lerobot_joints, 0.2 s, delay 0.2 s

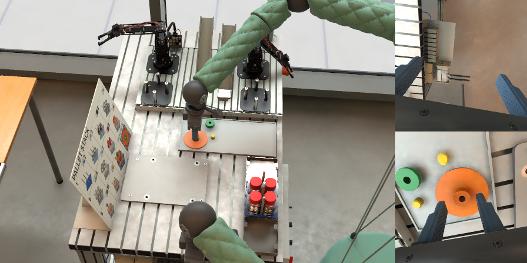R joints 80 33 -104 87 83 -70 50, 837 -140 22, -1 0 -100, -11 99 0, 44. L joints 66 71 -62 110 84 -97 36, 698 482 276, 0 0 -100, 0 100 0, 110. Torso joints 782. Base. Camera 566 1105 1601, 13 -61 -78, -98 -20 0
{"right_j1.pos": 80.4, "right_j2.pos": 33.2, "right_j3.pos": -104.3, "right_j4.pos": 86.7, "right_j5.pos": 82.6, "right_j6.pos": -69.8, "right_j7.pos": 49.7, "right_grip.pos": 40, "left_j1.pos": 65.7, "left_j2.pos": 71.2, "left_j3.pos": -61.8, "left_j4.pos": 109.8, "left_j5.pos": 84.1, "left_j6.pos": -97.0, "left_j7.pos": 36.4, "left_grip.pos": 100, "t1.pos": 781.8, "forward.pos": 0.0, "left.pos": 0.0, "turn_left.pos": 0.0}

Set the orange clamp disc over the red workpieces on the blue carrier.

{"right_j1.pos": 80.5, "right_j2.pos": 33.0, "right_j3.pos": -104.9, "right_j4.pos": 86.6, "right_j5.pos": 82.5, "right_j6.pos": -69.2, "right_j7.pos": 49.9, "right_grip.pos": 40, "left_j1.pos": 65.7, "left_j2.pos": 71.2, "left_j3.pos": -61.8, "left_j4.pos": 109.8, "left_j5.pos": 84.1, "left_j6.pos": -97.0, "left_j7.pos": 36.4, "left_grip.pos": 100, "t1.pos": 781.9, "forward.pos": 0.0, "left.pos": 0.0, "turn_left.pos": 0.0}
